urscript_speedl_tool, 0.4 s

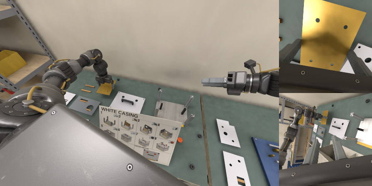R 288 328 322, -75 46 47, 62 73 28, 30. L -279 655 598, -7 100 3, 98 7 -20, 109. Base. Camera 732, 0 78 63, 100 0 0

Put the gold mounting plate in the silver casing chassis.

speedl(in_tool([0.058, 0.100, 0.186, -0.19, -0.15, 0.99]), a=5) # right
rq_move(198) # right
speedl(in_tool([0.060, 0.143, -0.160, 0.43, 0.33, -0.35]), a=5) # left
rq_move(23) # left
set_base([0.000, 0.000, 0.000])
